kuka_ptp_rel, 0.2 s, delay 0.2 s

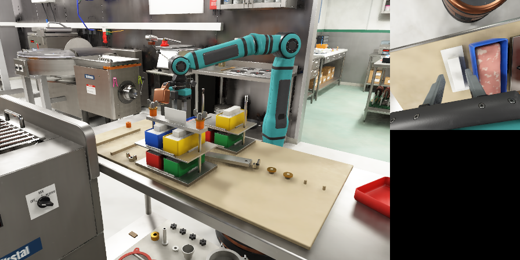R joints 52 -7 110 0 77 -35, 381 -406 79, 0 1 -100, 29 96 1, 44. Base. Camera 1561 106 465, -88 -32 -34, -35 94 1

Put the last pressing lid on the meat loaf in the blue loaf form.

PTP_REL {A1 -0.01, A2 0.01, A3 0.04, A4 0.00, A5 -0.05, A6 0.01}
